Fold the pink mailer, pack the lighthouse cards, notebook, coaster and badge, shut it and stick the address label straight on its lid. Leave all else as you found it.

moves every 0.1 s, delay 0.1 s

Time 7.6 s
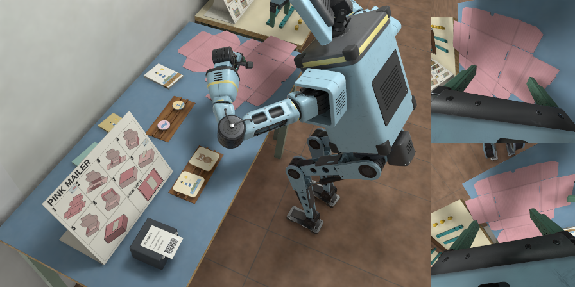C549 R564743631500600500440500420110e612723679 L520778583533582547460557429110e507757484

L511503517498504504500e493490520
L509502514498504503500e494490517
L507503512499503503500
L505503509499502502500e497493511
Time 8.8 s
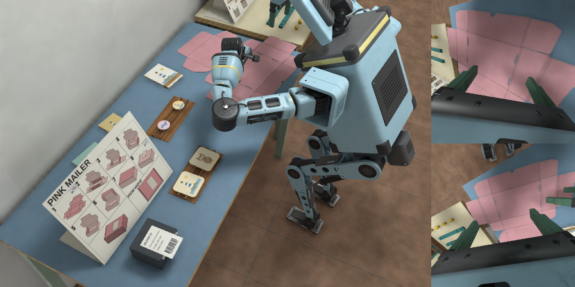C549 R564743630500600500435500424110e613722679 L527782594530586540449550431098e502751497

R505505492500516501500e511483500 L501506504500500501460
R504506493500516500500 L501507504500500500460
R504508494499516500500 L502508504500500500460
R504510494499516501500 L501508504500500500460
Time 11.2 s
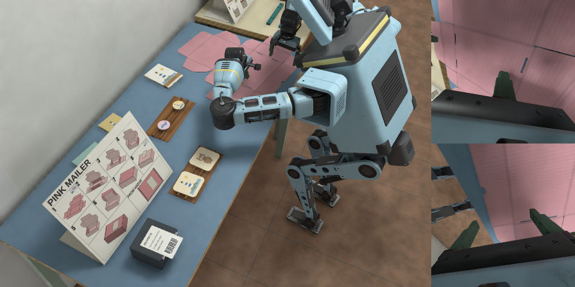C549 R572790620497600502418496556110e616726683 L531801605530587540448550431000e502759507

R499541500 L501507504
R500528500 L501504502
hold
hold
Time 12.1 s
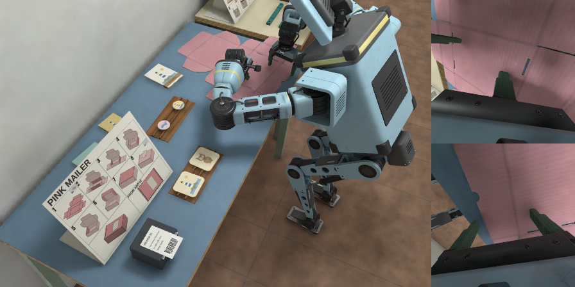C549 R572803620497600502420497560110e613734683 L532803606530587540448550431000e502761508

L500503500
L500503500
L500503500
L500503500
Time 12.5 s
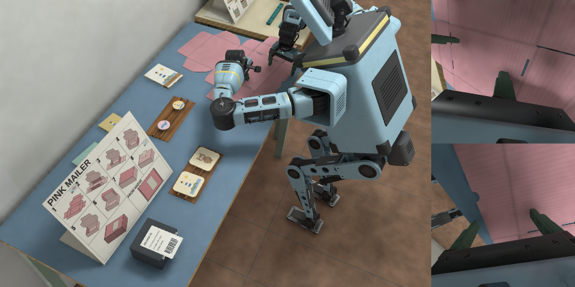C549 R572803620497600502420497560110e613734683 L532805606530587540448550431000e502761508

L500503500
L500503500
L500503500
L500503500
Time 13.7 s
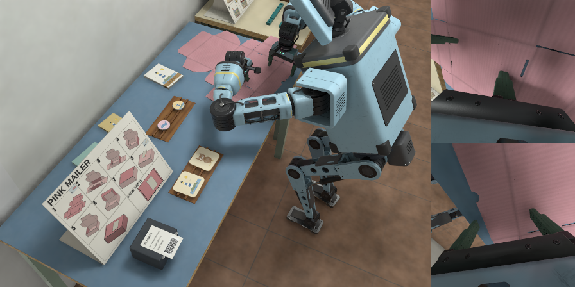C549 R572803620497600502420497560110e613735683 L532806606530586540448550431000e502762508

R499504501
R500504501
R500503501
R499503500
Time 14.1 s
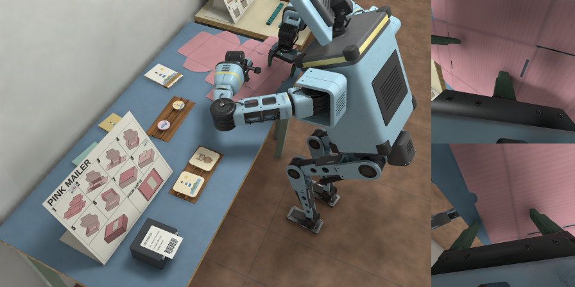C549 R572805620497600502420497560110e613736683 L532806606530586540448550431000e502762508

R499504500
R499504500
R499503501
R499503501
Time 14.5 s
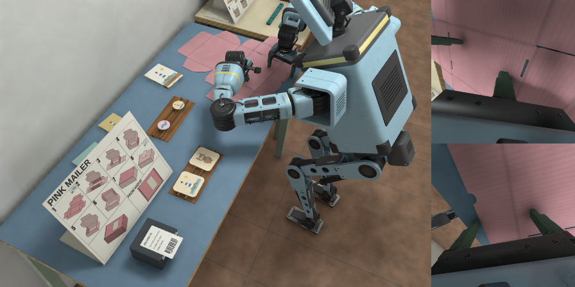C549 R571806620497600502420497560110e613737683 L532806606530586540448550431000e502762508

R499503501
hold
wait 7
R499500500
R498500501
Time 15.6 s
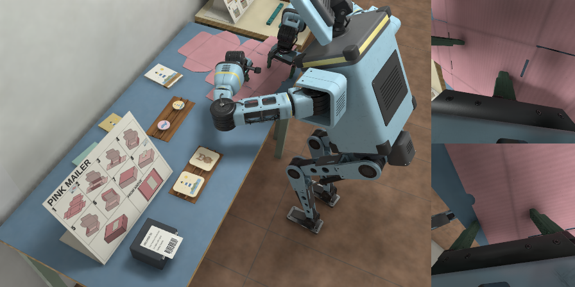C549 R571807620498600502420497560110e613737683 L532806606530586540448550431000e502762508

hold
R498500502
hold
R498501501
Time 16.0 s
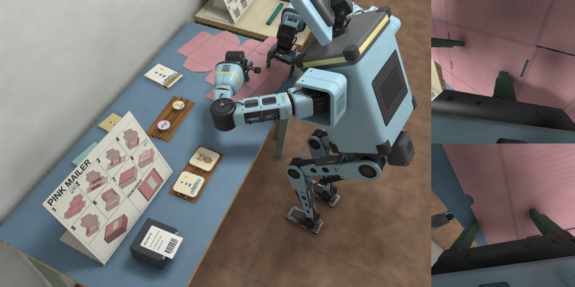C549 R570807621497600502420497560110e613737683 L532806606530586540448550431000e502762508

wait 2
L500504500
L500505500
L500506500
L500507500
hold
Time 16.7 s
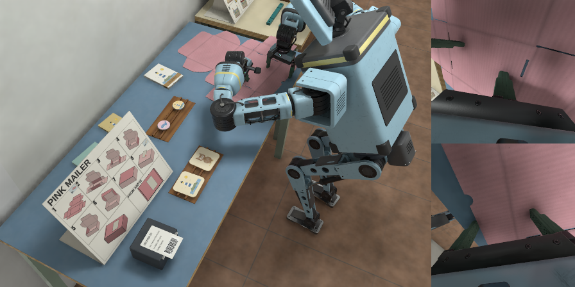C549 R570807621498600502420497559110e613737683 L532806606530586541448551431000e502762508

hold
L500507500
hold
hold
hold
L500508500
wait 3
R498500502
hold
R498499501
R498497501
R498495501
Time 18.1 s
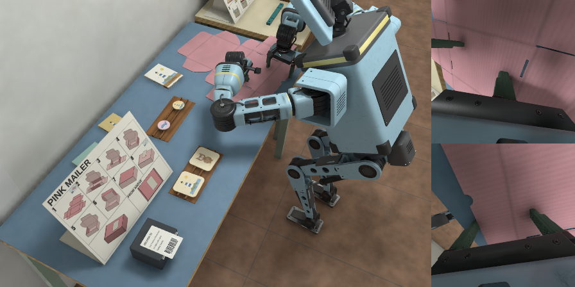C549 R570807621498600502420497559110e613737683 L531806606530586541448551431000e502762508

R497493501
R497492502
R497491502
R498492502
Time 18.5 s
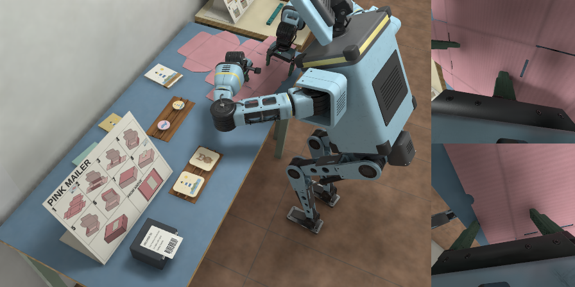C549 R570804621497600502420496559110e613736683 L531806606530586541448551431000e502762508

R497491502
R496490503
R496490503
R496492503
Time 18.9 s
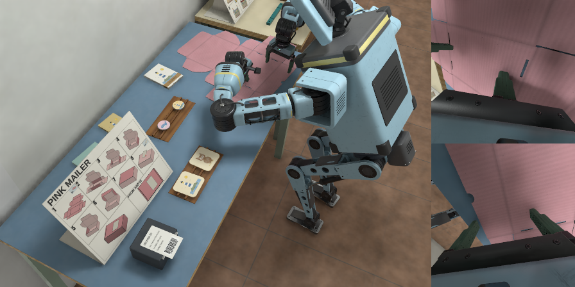C549 R569800622497600502420497560110e614734683 L531806606530586541448551431000e502762508

R497495502
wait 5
R499501501
hold
hold
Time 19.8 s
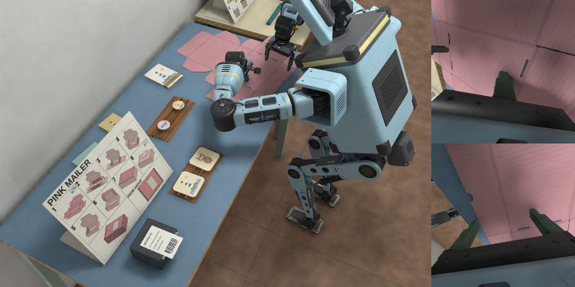C549 R568798623497600502420496560110e614733683 L531806606530586541448551431000e502762508

R499501500
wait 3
Re501496500 Le501500502
R499501500e500494499 L500509500e502497501
R499501500e500493499 Le503495501
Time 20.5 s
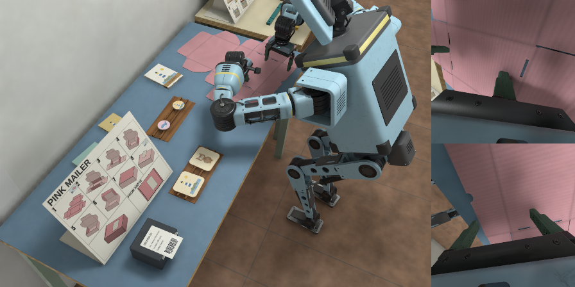C549 R568798623497600502420496560110e614733683 L531806606530586541448551431000e502762508

Re500493499 Le504494501
Re501492499 Le504493501
Re500491499 Le504492501
R500502501e500491498 Le504491502
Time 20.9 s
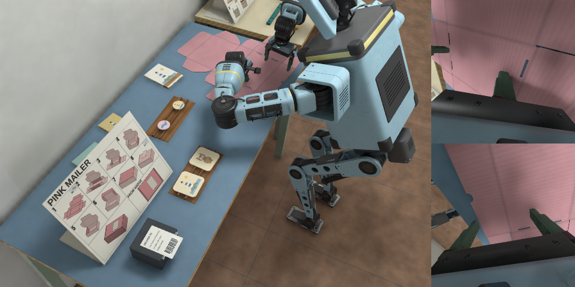C549 R567798623497600502420496560110e614729682 L531806606530586541448551431000e503758508

Re500490498 Le505491502
Re500489497 Le505490502
R499500500e500489497 Le505490502
Re500491497 Le505491502
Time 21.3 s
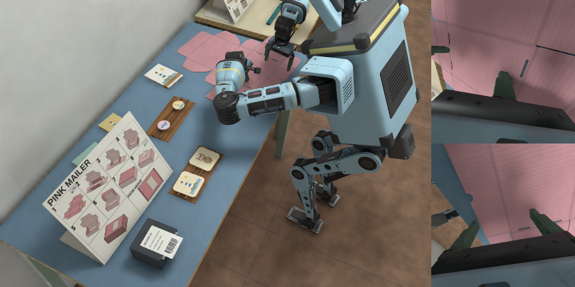C549 R568798623497600502420497560110e614725681 L531806606530586541448551431000e505753508

Re501491497 L500508500e505492502
Re501492498 Le504494503
R499500501e501494498 Le503496502
R500499501 L500507500
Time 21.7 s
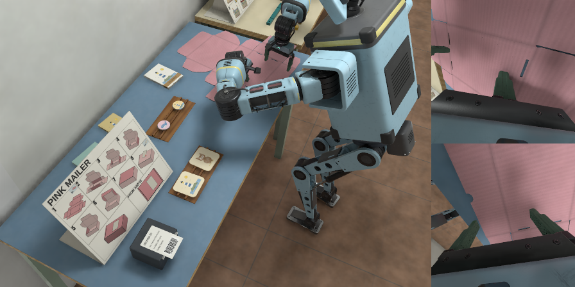C549 R568798623497600502420497560110e614721680 L531806606530586541448551431000e507748508

hold
hold
L500508500
R499500500 L500507500
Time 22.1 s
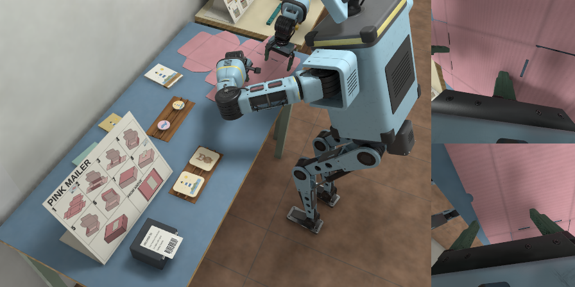C549 R568798623497600502420497560110e614720680 L531806606530586541448551431000e507747508

hold
hold
R503501501500500501500 L501507500
R509502500 L502507500
R512502500501500502500 L504507500
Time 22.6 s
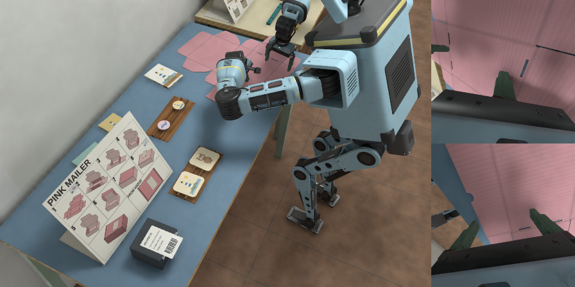C549 R569798623497600502420496560110e614720680 L531806606530586541448551431000e507747508

R512502500502500502500 L507507500
R511503501502500502500 L512507500
R512504501501500502500 L515507499
R512504501501500502500 L517507499
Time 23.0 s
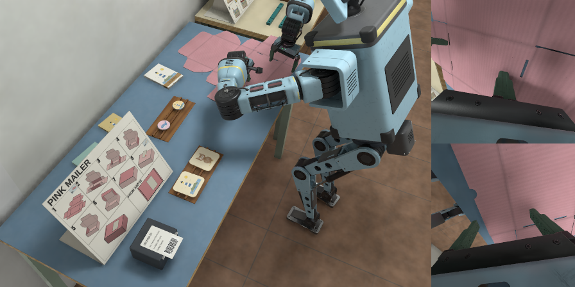C549 R574799623494600505420492559110e616720682 L534806606529586541448551431000e507748508

R512503500501500502500e504498502 L518507499
R512503500501500502500 L518507499
R512503500501500501500 L518507499
R513504500501500501500 L517507500
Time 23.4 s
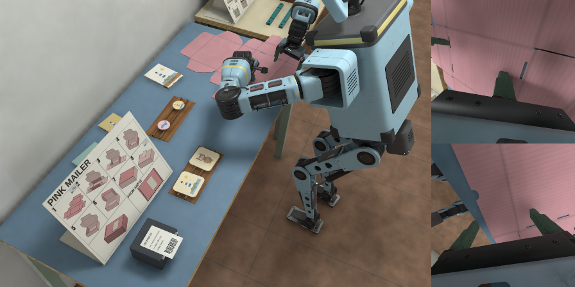C549 R579801623491599506420489559110e619720683 L539806606529586541448550431000e507748509

R512503500502500502500 L516507500
R512503500502500502500 L515507500
R512503500501500502500 L513507499
R512503500501500502500 L510507499
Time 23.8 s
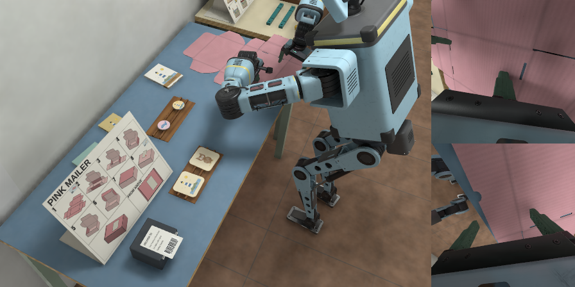C549 R584802622488599509421485559110e620722684 L544806607529586541448550431000e508749510

R511503500 L508507499
R507502500501500501500 L506507500
R503501501
hold
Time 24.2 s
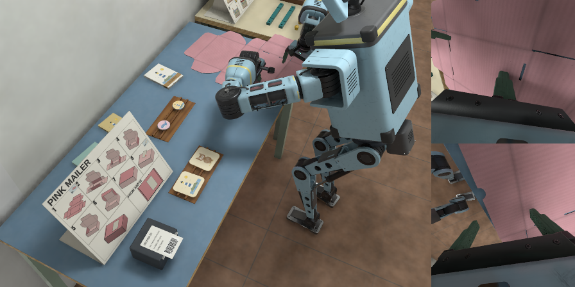C549 R588803622486598510421483559110e621723685 L546806607529586541448550431000e508749511

hold
R497503503499500498500
R493506505497500496500
R493508505496500495500
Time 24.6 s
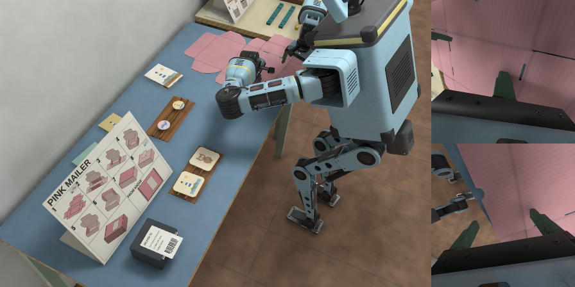C549 R588804623488599509421485559110e622723685 L546806607529586541448550431000e508749511

R495508503496500495500
R498510501497500496500e499502499
R500510500
R500507500
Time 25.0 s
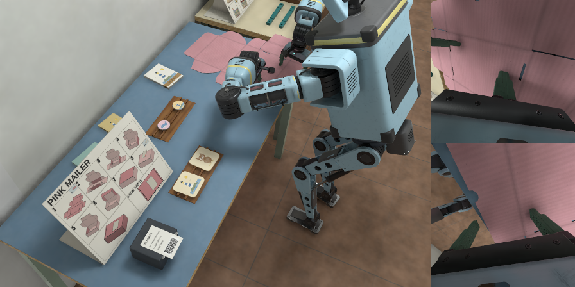C549 R586808624494600504420493559110e623724685 L546806607529586541448550431000e508749511

hold
hold
R502503498 L504506499
R504503497 L505506498
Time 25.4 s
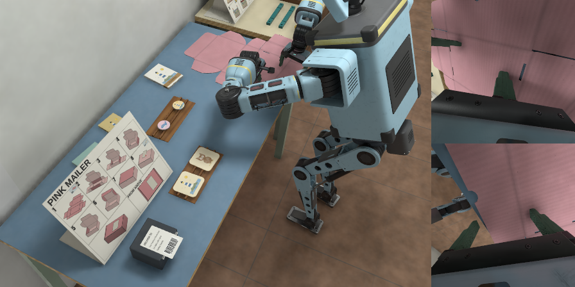C549 R586808624493600505420491560110e622725685 L546806607529586541448550431000e508749511

R506503496 L505506497
R507503495 L506506496
R507503495 L505506496
R507503495 L505507496
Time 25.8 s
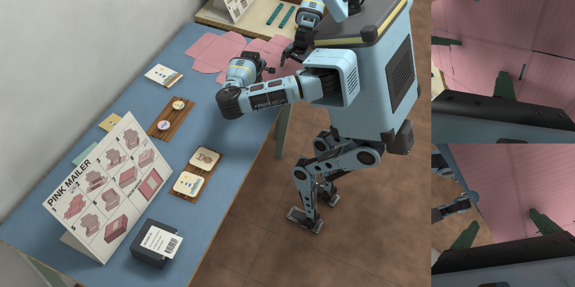C549 R587808623492600505420491559110e622725685 L547806606529586541448551431000e508749510

R507503494 L505507496
R507503494 L505506496
R507503494 L505506496
R507502495 L505507496
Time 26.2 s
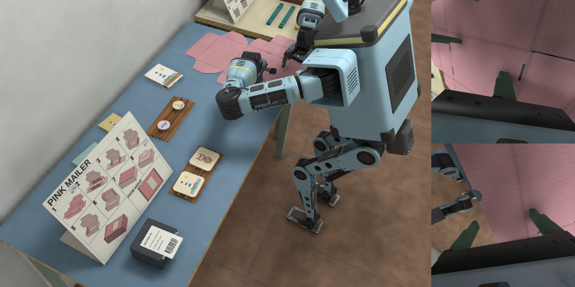C549 R589808621492600505420491560110e621726685 L548806605529586541448551431000e508749509

R505502496
hold
hold
R502498500500500498500
R502495502502499498500
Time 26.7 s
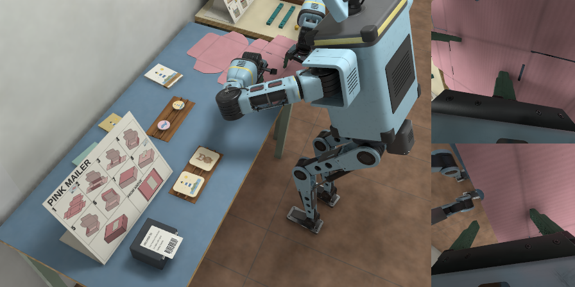C549 R590808620493600505420491560110e621726684 L548806604529586541448551431000e508749509

R502495507505499498500
R503498512508500498500
R504500516509500498500 L503506498
R504501519510499499500
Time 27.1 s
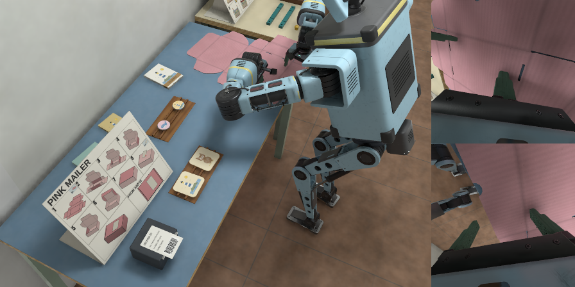C549 R592807623496599512419489558110e620724684 L548806604529586541448551431000e508749509

R503501519510499499500e495492497
R502501518510500499500
R499501514509500501500
R498503510507500504500
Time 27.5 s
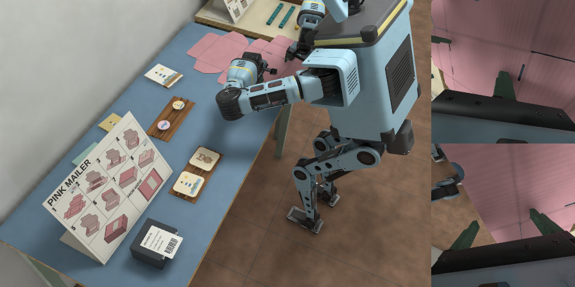C549 R593807631497596526419482556110e618722682 L548806604529586541448551431000e508749509

R497503507506500506500
R496502505505500506500
R495496504503500504500
R496490503500500500500
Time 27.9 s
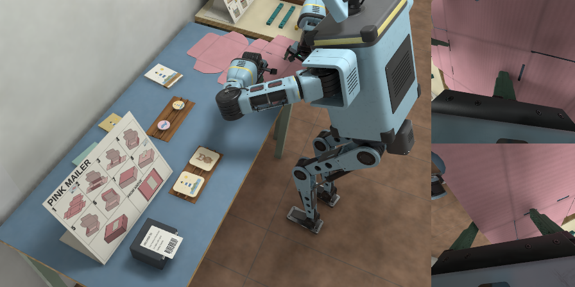C549 R592808634490593535420471553110e616723681 L548806604529586541448551431000e508749509

R496487502497500496500
R494488502495500493500
R492489503495500492500
R491490504495500493500
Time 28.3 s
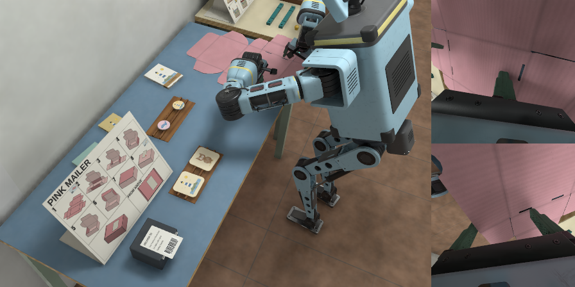C549 R591804635495594533419477554110e618719683 L548806604529586541448551431000e508749509

R490490505495500493500
R490491506495501493500
R492494503496501496500e503493501
R495497501
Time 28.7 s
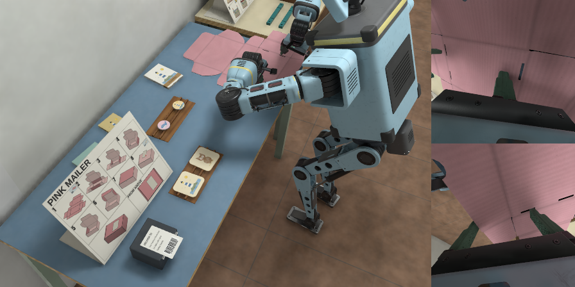C549 R588800637506596526417490555110e620716684 L548806604529586542448551431000e508749509

hold
hold
hold
hold
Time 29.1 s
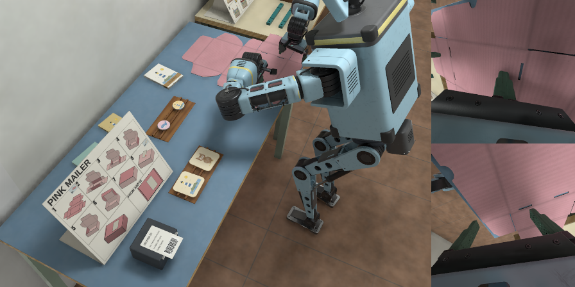C549 R587799638507597524417492555110e621714684 L548806604529586541448551431000e508749509

hold
R501500500
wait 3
R499500501 L502506500
R497500501 L501506500 B498500500
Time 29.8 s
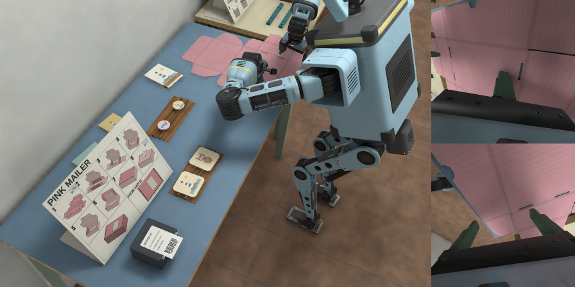C549 R587799638507597524417492555110e621714684 L548806604529586541448551431000e508749509

R495500502 L498506501 B495499500
R494500503 L496506502 B493498500
R492500503 L494506503 B491498500
R490500504 L492506504 B489497500
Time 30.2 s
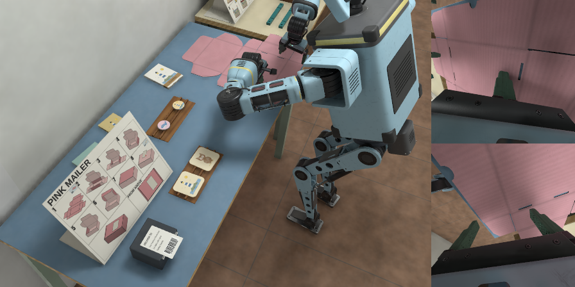C549 R587799638507597524417492555110e622714683 L548806604530586541448551431000e510749508

R488500505 L491506504 B488497500
R487500506 L490506505 B487497500
R486500506 L489506506 B486497500
R485500506 L487506506 B485496500
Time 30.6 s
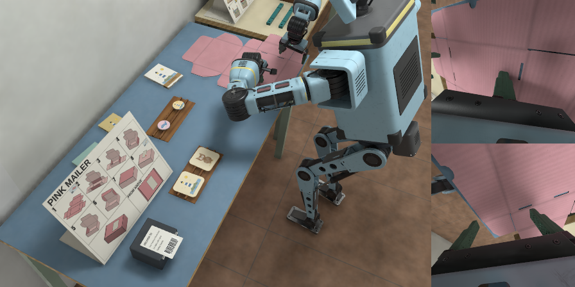C549 R587799638507597524417492555110e626715680 L548806604530586541448550431000e514748507

R485500507 L487506506 B485496500
R486500507 L487506506 B485496500
R486501506 L488506506 B485497500
R487501505 L489506506 B486497500
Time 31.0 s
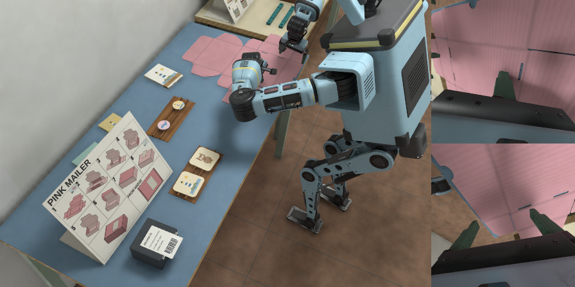C549 R587799638507597524417492555110e631715677 L548806604530586541448550431000e520748506

R488500505 L490506505 B488497500
R489500505 L492506504 B489497500
R491501505 L493506503 B491498500
R493501503 L496506503 B493499500
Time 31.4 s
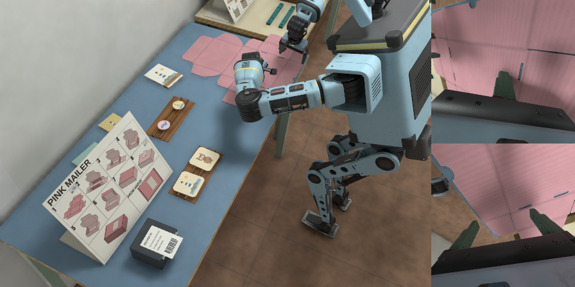C549 R587799638507597524417492555110e634716673 L548806604530586541448550431000e526748506

R495500502 L498506502 B495499501
hold
L501506499
hold
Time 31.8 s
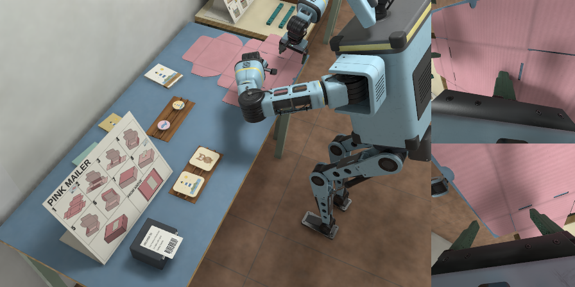C549 R587799638507597524417492555110e636716672 L548806604529586541448551431000e528748505

hold
hold
R502501500500499501500 L498492506501497499500
R504501499499499503500 L497486513502495498500
